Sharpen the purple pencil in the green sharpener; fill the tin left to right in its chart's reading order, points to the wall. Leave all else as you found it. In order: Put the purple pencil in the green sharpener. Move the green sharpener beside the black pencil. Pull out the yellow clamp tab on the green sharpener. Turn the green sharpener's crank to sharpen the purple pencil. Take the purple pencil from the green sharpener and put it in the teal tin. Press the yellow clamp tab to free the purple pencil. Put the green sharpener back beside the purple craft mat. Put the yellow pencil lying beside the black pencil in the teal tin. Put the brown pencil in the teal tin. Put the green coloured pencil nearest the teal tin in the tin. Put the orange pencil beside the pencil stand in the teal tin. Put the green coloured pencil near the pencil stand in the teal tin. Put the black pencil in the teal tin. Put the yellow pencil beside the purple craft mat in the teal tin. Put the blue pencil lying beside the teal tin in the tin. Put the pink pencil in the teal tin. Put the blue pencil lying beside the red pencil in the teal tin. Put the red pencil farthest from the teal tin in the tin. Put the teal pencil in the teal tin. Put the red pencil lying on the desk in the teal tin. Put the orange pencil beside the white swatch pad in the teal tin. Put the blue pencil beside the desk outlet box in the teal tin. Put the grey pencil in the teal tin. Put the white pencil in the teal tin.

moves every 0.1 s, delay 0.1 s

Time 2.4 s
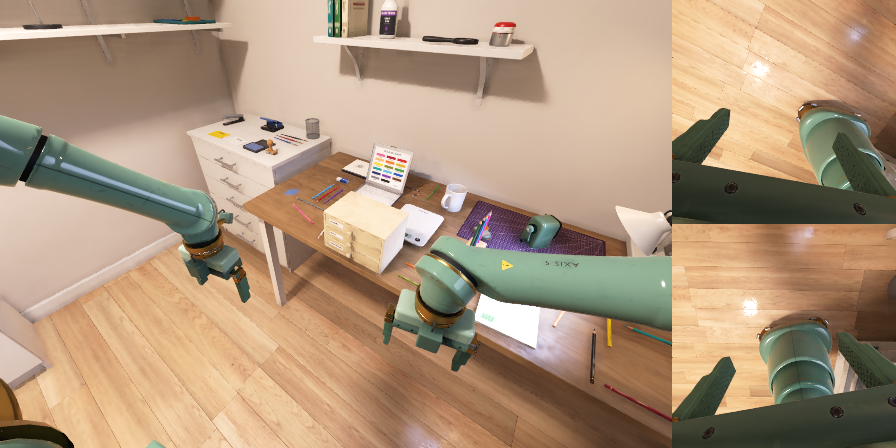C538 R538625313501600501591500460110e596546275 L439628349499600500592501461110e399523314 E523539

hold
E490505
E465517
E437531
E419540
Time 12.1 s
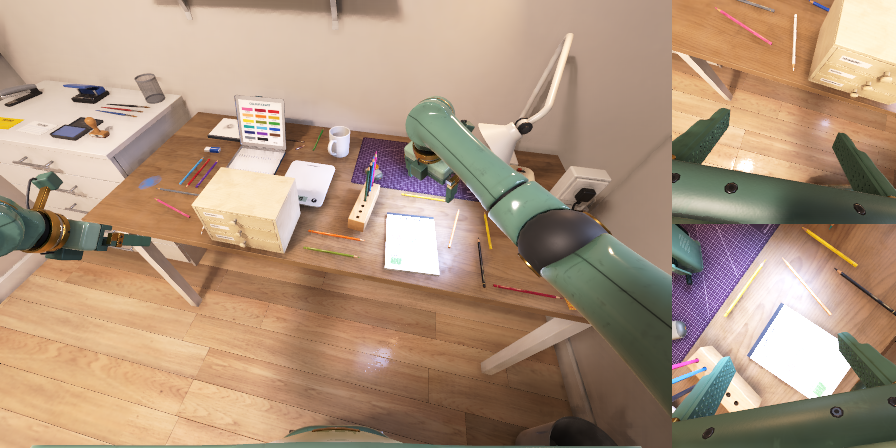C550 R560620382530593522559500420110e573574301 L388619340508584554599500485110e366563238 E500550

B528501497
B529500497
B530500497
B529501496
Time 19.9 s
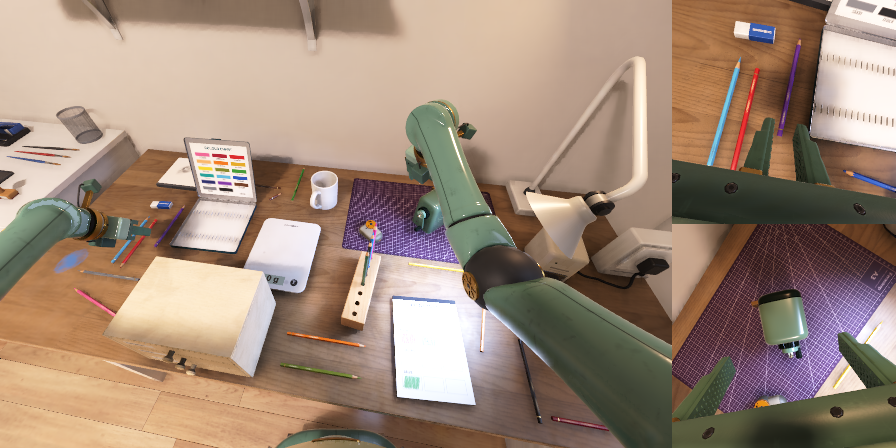C550 R560620379530593522559500420110e557585296 L376644365508584553599500485026e383583265 E500550

L502503503
hold
hold
hold
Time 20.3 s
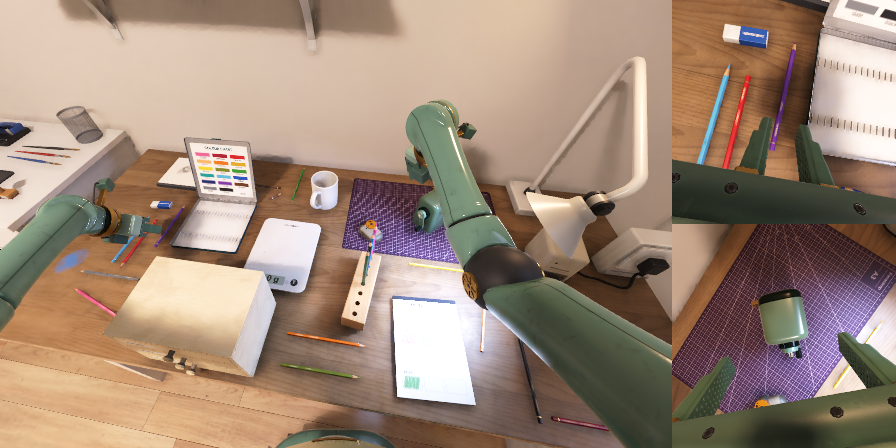C550 R560620379530593522559500420110e557585297 L378647368508584553599500485026e387584270 E500550

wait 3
L499499500
hold
hold
L500499499
hold
L500501499
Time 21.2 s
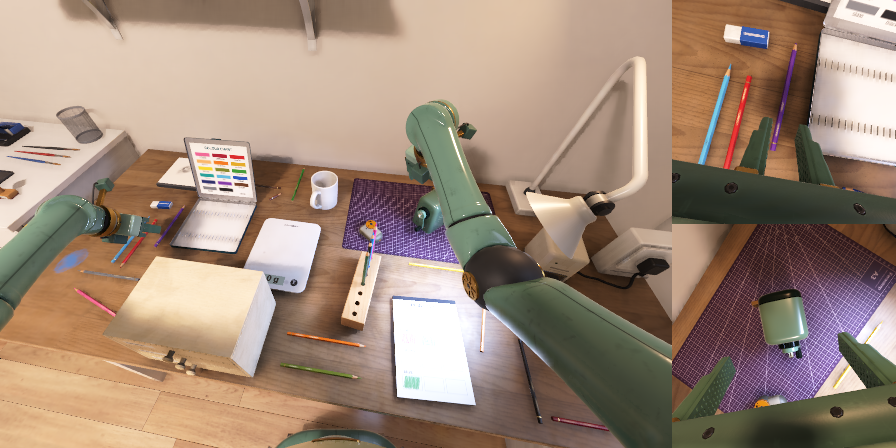C550 R560620379530593522559500420110e557585297 L378647368508584553599500485026e387584270 E500550

L499510500
L497519501501501500500
L498522501
L499520500500501500500
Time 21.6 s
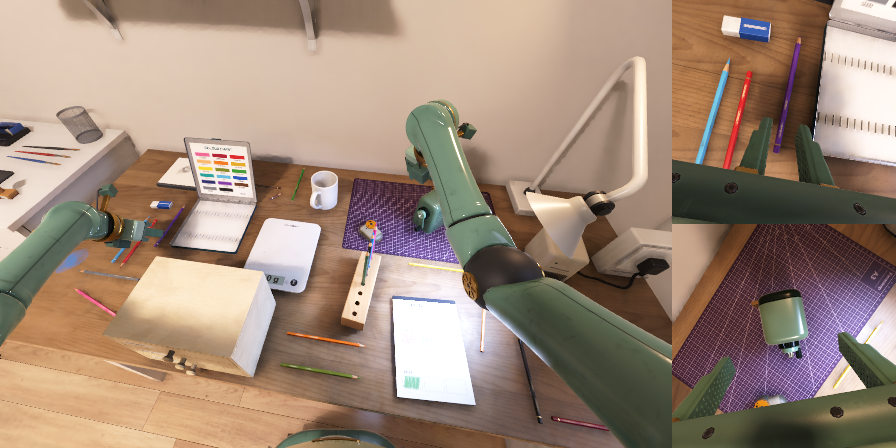C550 R560620379530593522559500420110e557585296 L377652369508584554599500484026e389585271 E500550

L500513500
L500506500
hold
hold
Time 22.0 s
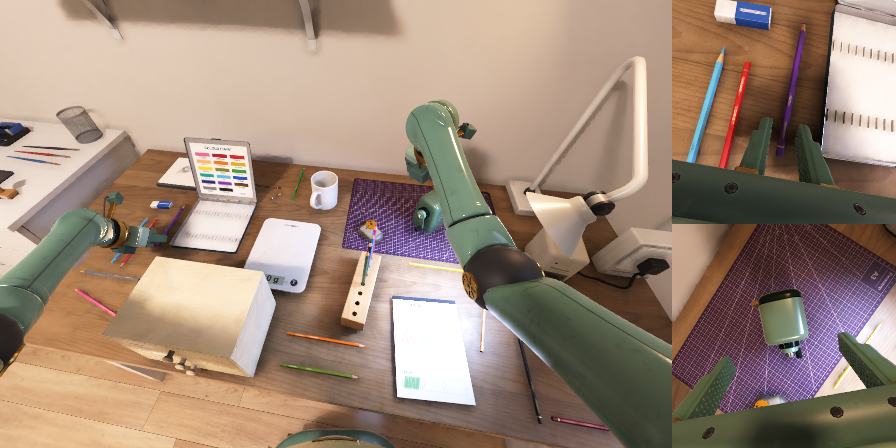C550 R560620379530593522559500420110e557585296 L377658369509584553599500484026e393587275 E500550

L500499499500500500474
hold
hold
hold
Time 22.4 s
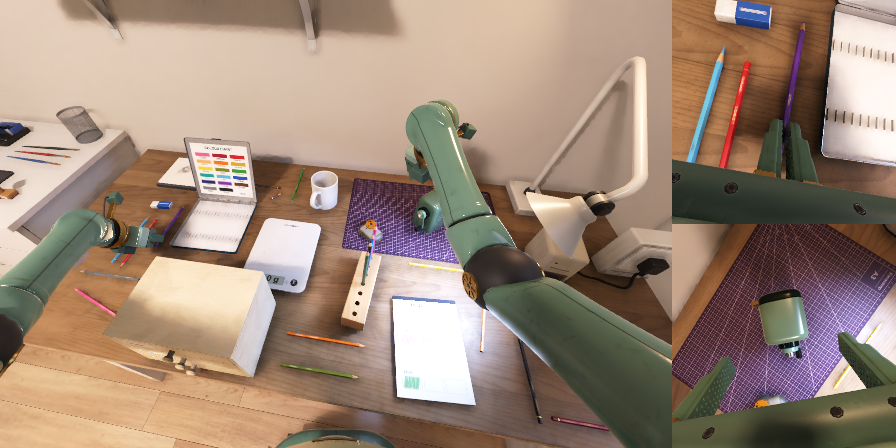C550 R560620379530593522559500420110e557585297 L377657369509584553599500484006e393587274 E500550

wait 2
R506514503500502500494 L503483499500502500500
R510526505501503499500 L508467497499506500500
R508519503 L517462491497515501500
R503506500 L527465486496523501500
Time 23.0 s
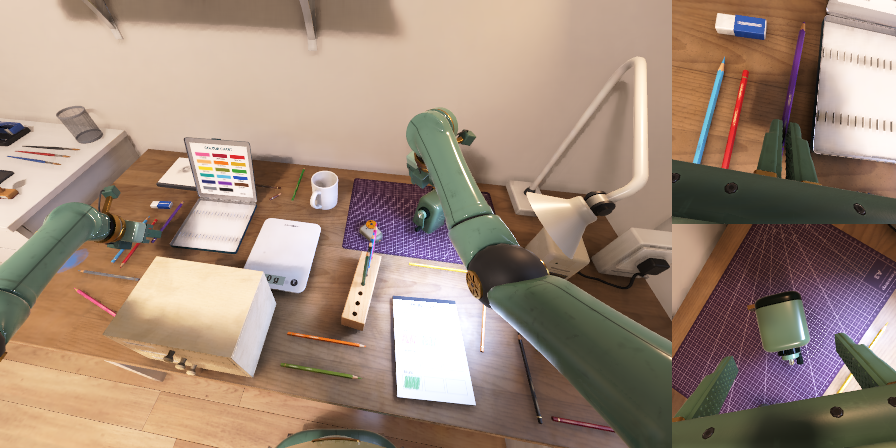C550 R562626380532592522557500418104e559585297 L378650368510584553598500480006e389585271 E500550

L534469482496530501500
L538475479495534502500
L541479477495535503500
L542482477496533503500
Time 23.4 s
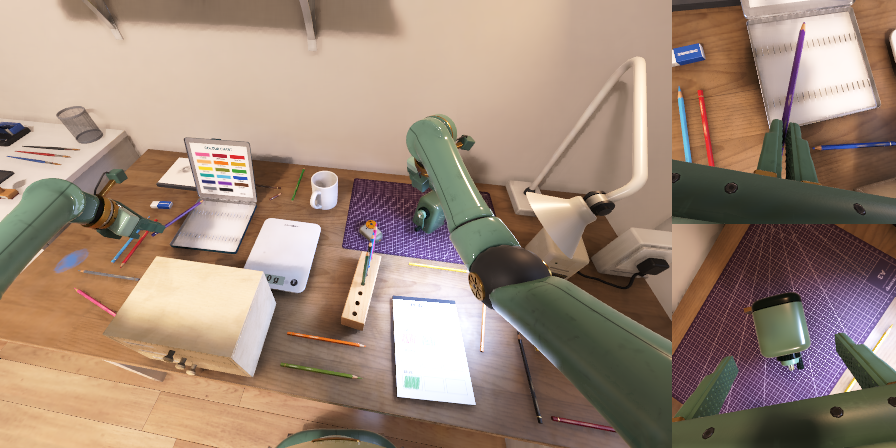C550 R563627380532592522557500418104e559585297 L392637361527588540582501442006e383581268 E500550

L539486479497526502500
L532490482497519502500
L519494489498511501500
hold
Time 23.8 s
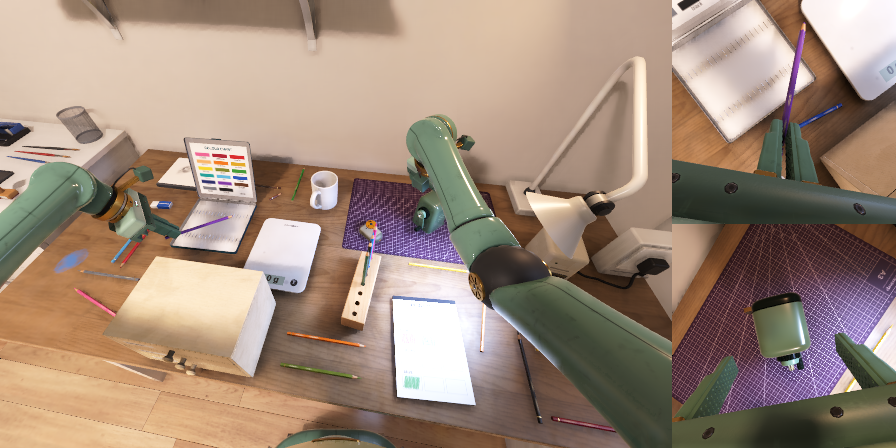C550 R563627380532592522557500418104e559585297 L408631352535591523553501415006e382579267 E500550

L501499499
hold
hold
hold
R504512502
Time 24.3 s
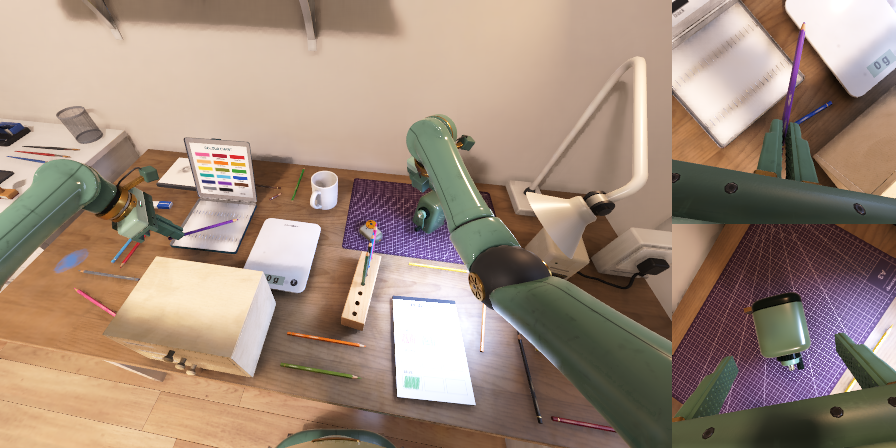C550 R563627380532592522557500418104e559585297 L409631351536591521550500414006e382579268 E500550

R508524504
R508527505500501501500
R507524504
R505516502
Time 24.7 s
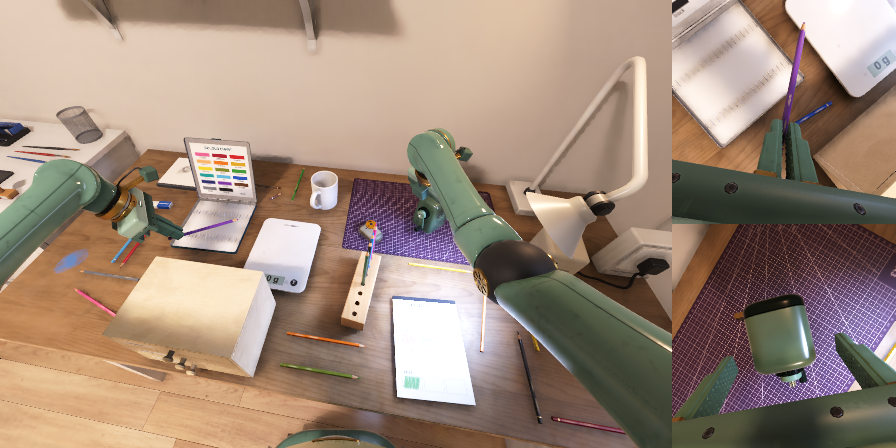C550 R566637382531592521556500417104e560583298 L409631351536591521550500414006e382579267 E500550

R503508501
hold
hold
hold
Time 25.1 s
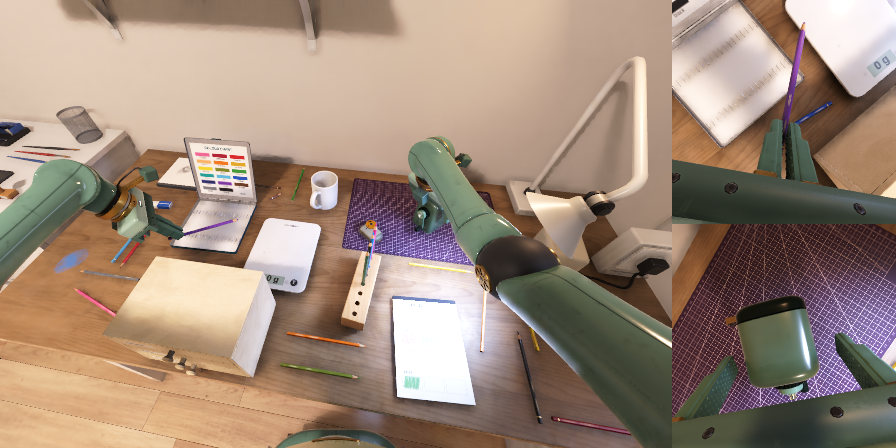C550 R567640383531592522556500417104e561582299 L409631351536591521550500414006e382579268 E500550

R500500500500500500460
R500500500500500500460
R500499500500500500460
R500499499500500500460
R500499499500500500490
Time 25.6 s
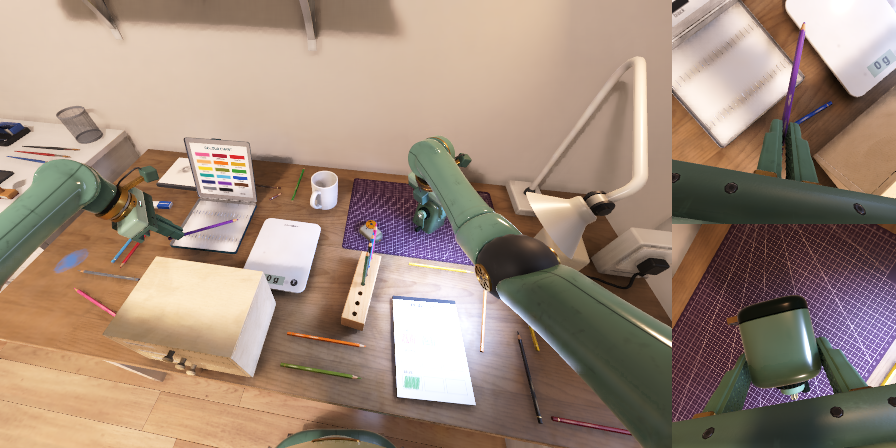C550 R567641383531592522556500417066e561582299 L409631351536591521550500414006e382579268 E500550

R500499499500500500490
R500499499500500500490
hold
hold
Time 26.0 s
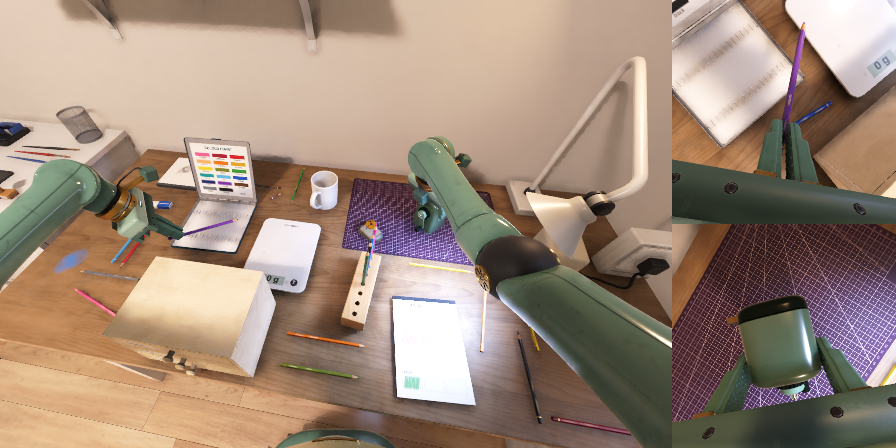C550 R567641383531592522556500417066e561582299 L409631351536591521550500414006e382579268 E500550

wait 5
R500498499
hold
hold
hold
R499495500
R499491500
R499487500
